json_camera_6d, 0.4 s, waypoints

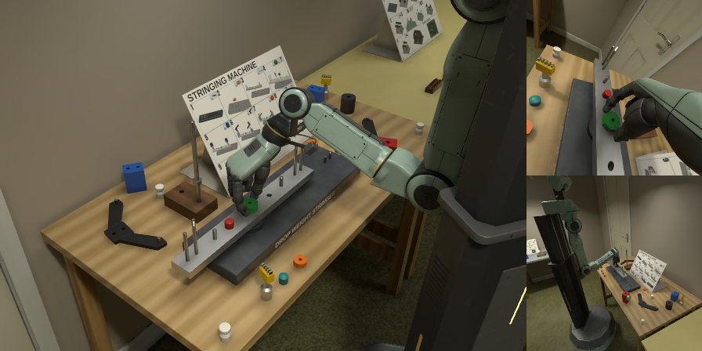R -32 63 1243, -1 80 59, -92 22 -31, 9, tips -4 37 149, 43 77 150, 8 54 84, -14 51 74. Base. Camera 895, 1 -81 -59
{"arm": {"position": [-0.032, 0.063, 1.243], "rotation": [0.385, 0.551, -0.740, -0.923, 0.223, -0.314], "gripper": 0.009, "thumb": [-0.004, 0.037, 0.149], "index": [0.043, 0.077, 0.150], "middle": [0.008, 0.054, 0.084], "ring": [-0.014, 0.051, 0.074]}, "base": [0.000, 0.000, 0.000]}

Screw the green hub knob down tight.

{"arm": {"position": [-0.032, 0.063, 1.243], "rotation": [0.385, 0.552, -0.740, -0.923, 0.223, -0.314], "gripper": 0.000, "thumb": [0.005, 0.043, 0.149], "index": [0.035, 0.070, 0.148], "middle": [0.008, 0.054, 0.083], "ring": [-0.013, 0.051, 0.074]}, "base": [0.000, 0.000, 0.001]}
